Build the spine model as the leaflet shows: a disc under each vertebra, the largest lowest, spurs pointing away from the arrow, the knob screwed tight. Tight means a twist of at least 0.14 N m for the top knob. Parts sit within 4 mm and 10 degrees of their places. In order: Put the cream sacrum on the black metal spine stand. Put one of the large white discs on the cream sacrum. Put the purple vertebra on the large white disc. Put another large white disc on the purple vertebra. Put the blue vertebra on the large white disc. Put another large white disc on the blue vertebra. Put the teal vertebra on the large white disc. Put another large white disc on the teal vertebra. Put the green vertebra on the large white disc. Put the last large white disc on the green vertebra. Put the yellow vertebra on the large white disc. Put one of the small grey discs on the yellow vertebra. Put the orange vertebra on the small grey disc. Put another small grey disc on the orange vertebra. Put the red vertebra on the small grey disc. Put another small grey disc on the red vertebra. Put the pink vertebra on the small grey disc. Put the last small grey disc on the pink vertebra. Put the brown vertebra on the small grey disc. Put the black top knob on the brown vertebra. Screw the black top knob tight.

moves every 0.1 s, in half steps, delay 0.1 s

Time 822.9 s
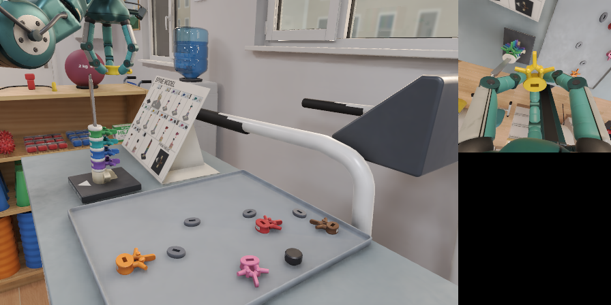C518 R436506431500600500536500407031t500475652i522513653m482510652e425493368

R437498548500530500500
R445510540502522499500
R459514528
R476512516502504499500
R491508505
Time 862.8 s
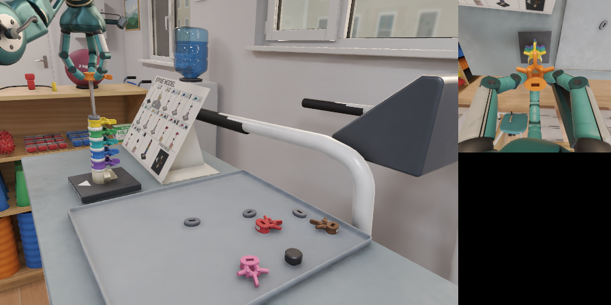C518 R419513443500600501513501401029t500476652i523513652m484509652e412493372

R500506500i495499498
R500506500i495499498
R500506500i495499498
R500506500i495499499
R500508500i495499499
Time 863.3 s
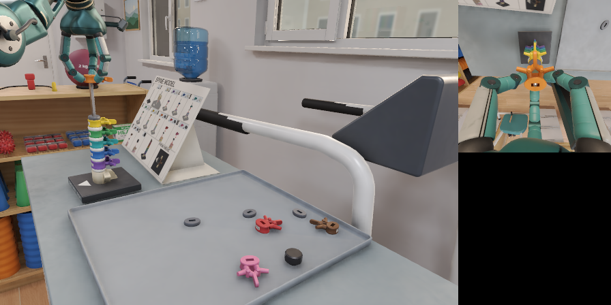C518 R419514443500600501513501401029t500476652i523513652m484509652e412494371

R500508500i495499499
R500508500i494499498
Ri495499498
Ri495499498
Ri495499499
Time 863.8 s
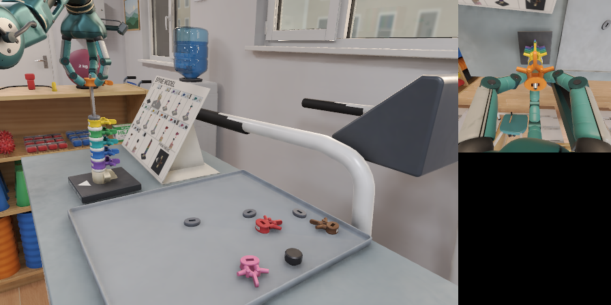C518 R419516443500600501513501401029t500476652i522513652m484509652e412495370

Ri495499499
Ri495499499
R500504500i495499498
R499510498i495499498
R499518498i495499498
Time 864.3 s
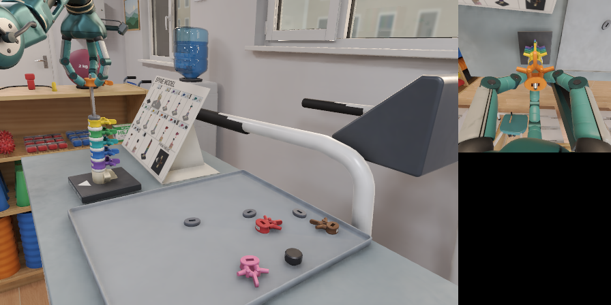C518 R419516443500600501513501401029t500476652i523513652m484509652e412495370

R500524500i495499499
R500526500i495499499
R500526500i495499499
R500526500i495499498
R502526499i495499498
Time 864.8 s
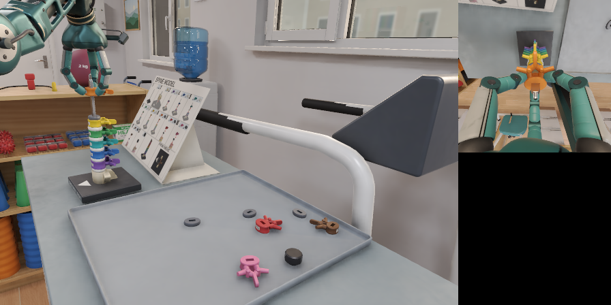C518 R419522443500600501513501401029t500476652i523513652m484509652e412497368

R500526500i495499498
R500526500i495499499
R500528500i495499499
R500526500i495499499
R500518500i495499498
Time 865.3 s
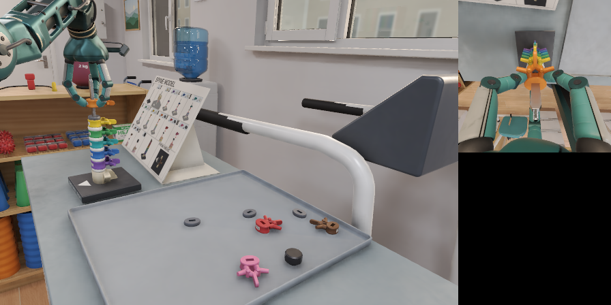C518 R419530443500600500513500401029t500476652i523513652m484509652e411499366

R500510500i495499498
R500506500i495499498
Ri495499499
Ri495499499
Ri495499499
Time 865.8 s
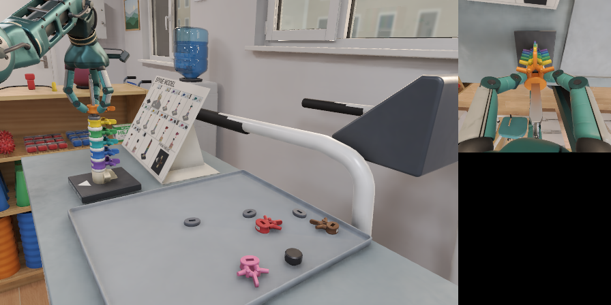C518 R419533443500600501513501401029t500476652i523513652m484509652e411500365

Ri495499499m504498499
Rt500494502i502503501m495503502
Rt500476506i519512505m477514506
Rt500457505i533519505m464521505
Rt500452500i545526499m453527499
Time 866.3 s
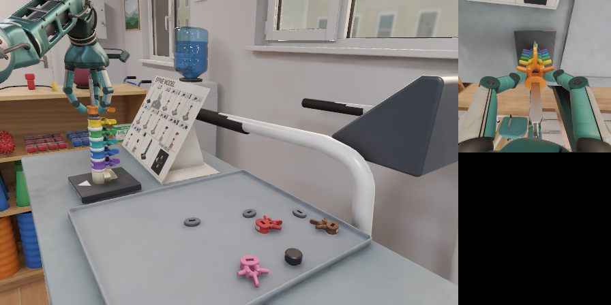C518 R419533443500600501513501401042t500469655i527515654m478513655e411500365

Rt500464496m468518497
Rt500479494i521512494m476514494
hold
Rt500496498
hold
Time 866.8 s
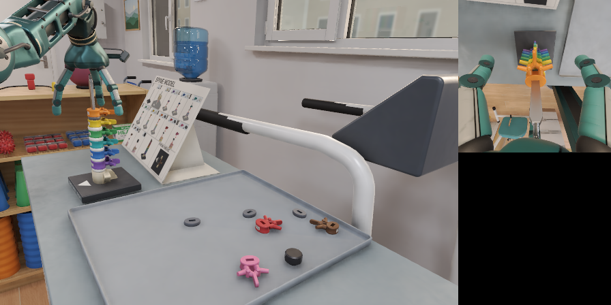C518 R419533443500600501513501401148t500417653i572541653m430540654e411500365

Rt500499500
hold
hold
hold
hold
Rt500501500
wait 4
R507494495
R516484492
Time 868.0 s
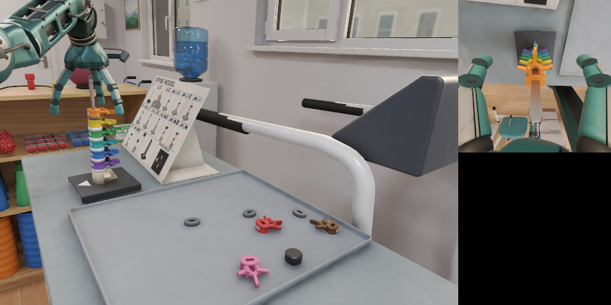C518 R419533443500600501513501401148t500416652i573542652m427542653e411500365

R536472486
R552460480
R568456472498502501500
R572458470498504501500
R548472480
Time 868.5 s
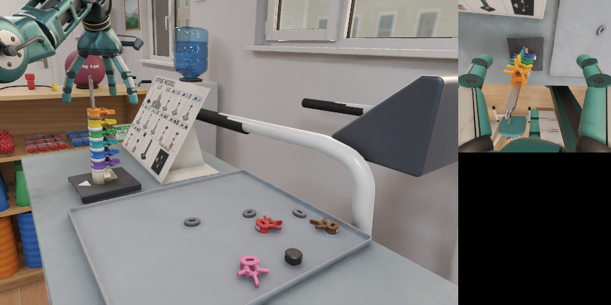C518 R432524437500600500512500401148t500416652i573542652m427542653e417499365

R517490494500502500500
hold
R498500501
R506498498t500503500i497498500m502499500
R537486486500506500500t500505500i495497500m504498500
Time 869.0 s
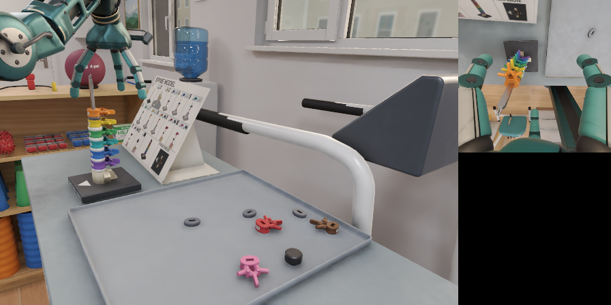C518 R436521436500600501511500401148t500416652i573542652m427542653e420498365

R572474477502510499500t500505500i495497500m504498500
R591470474504514499500t500504500i496497500m504498500
R595474475503516497500t500503500i495497500m504498500
R594476477505518496500t500503500m504498500
R593478480505520496500i496497500m503498500
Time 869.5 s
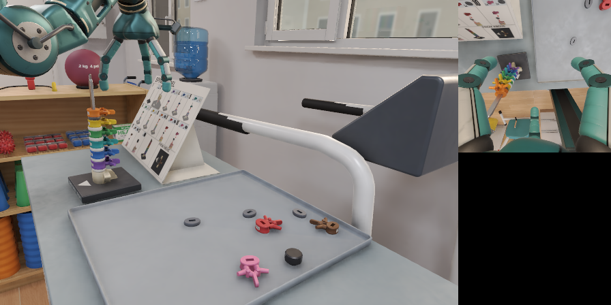C518 R456515430502600503500503400135t500423653i565537652m434538653e428496363

R593478480505520496500t500503500i496498500m503498500
R595478479505518496500t500503500i496497500m503498500
R595478479506518498500t500503500i496497500m503498500
R595478479506518498500t500503500i496497500m503498500
R595480479506518498500t500503500i496497500m503498500
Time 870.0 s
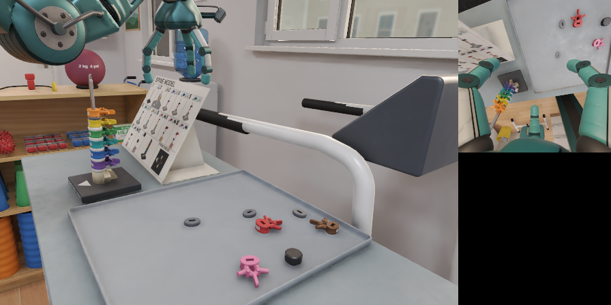C518 R481509425505600507482508402124t500428653i559534652m439535653e440492361

R595482481507518495500t500504500i495497500m503498500
R598484482507520495500t500504500i495497500m503498500
R598488482509520496500t500504500i495497500m503498500
R598490482509518496500t500503500i495497500m504498500
R597494485509518496500t500503500i495497500m504498500
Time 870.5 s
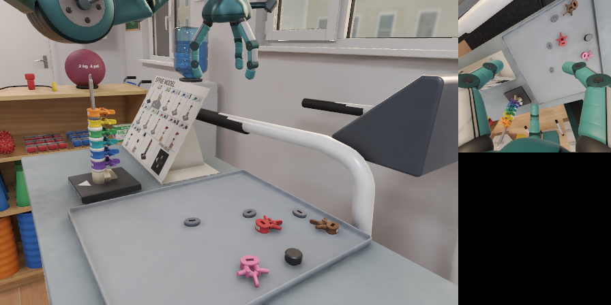C518 R507505420509599512466515407111t500434653i552530652m443533653e452485358

R599494486511518496500t500504500i495497500m504498500
R599494484511518496500t500504500i495497500m504498500
R597494485511518496500t500504500i495497500m504498500
R596494487511518496500t500504500i496497500m504498500
R587494488511516496500t500504500i496497500m504498500
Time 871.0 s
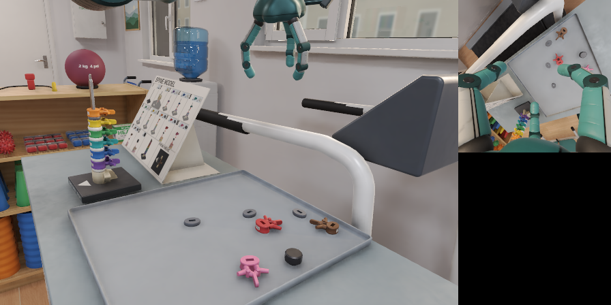C518 R533504416513597519452523416098t500439653i545526652m449530653e464474354

R576494491509514496500t500504500i496497500m504498500
R555496492507510497500t500504500i496498500m504498500
R533498496504506499500t500504500i496498500m504498500
R515500499t500504500i496498500m504498500
R503498503501502497500t500505500i496498500m504498500
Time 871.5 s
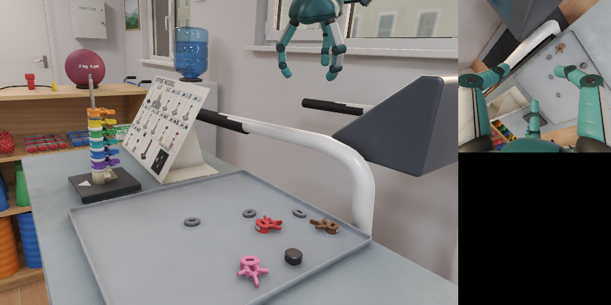C518 R548503414517596523444529422086t500445653i539523652m454527653e472460352

R499500503t500505500i496498500m504498500
Rt500505500i496498500m504498500
Rt500505500i496498500m504497500
R500502500t500505500i496498500m504497500
R500508500t500505500i496498500m504497500e500506500
